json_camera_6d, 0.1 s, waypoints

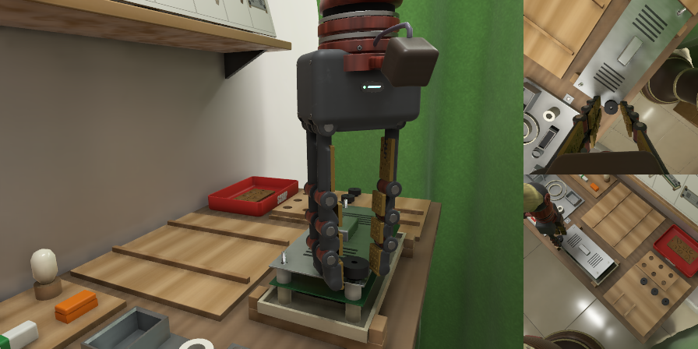R 85 74 343, 4 97 22, 98 -8 19, 38. Camera 1056, -3 -97 -22
{"arm": {"position": [0.085, 0.074, 0.343], "rotation": [-0.203, -0.208, 0.957, 0.978, -0.082, 0.190], "gripper": 0.038}}

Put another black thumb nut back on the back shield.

{"arm": {"position": [0.086, 0.073, 0.343], "rotation": [-0.205, -0.208, 0.957, 0.978, -0.084, 0.191], "gripper": 0.038}}
